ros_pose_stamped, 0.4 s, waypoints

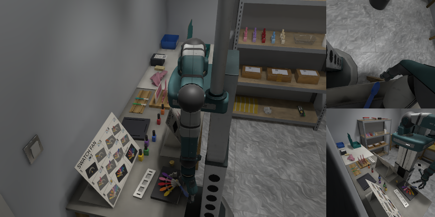R 35 280 66, 41 -39 -82, -55 61 -56, 96, tips 15 -12 123, 21 101 126, 4 106 126. Base. Camera -74 1110 1193, 20 -77 -60, -97 -23 -3
pose: {position: {x: 0.0350, y: 0.2797, z: 0.0658}, orientation: {x: -0.349, y: 0.889, z: -0.269, w: 0.125}}
gripper: {position: 0.0960}
thumb: {thumb_x: 0.0152, thumb_y: -0.0123, thumb_z: 0.1229}
index: {index_x: 0.0207, index_y: 0.1014, index_z: 0.1256}
middle: {middle_x: 0.0042, middle_y: 0.1061, middle_z: 0.1258}
base: {forward: 0.0000, left: 0.0000, turn_left: 0.000}

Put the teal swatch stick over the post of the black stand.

pose: {position: {x: 0.0457, y: 0.2688, z: 0.0505}, orientation: {x: -0.400, y: 0.860, z: -0.286, w: 0.136}}
thumb: {thumb_x: 0.0148, thumb_y: -0.0122, thumb_z: 0.1234}
index: {index_x: 0.0209, index_y: 0.1054, index_z: 0.1241}
middle: {middle_x: 0.0042, middle_y: 0.1063, middle_z: 0.1258}
base: {forward: 0.0001, left: 0.0000, turn_left: 0.000}
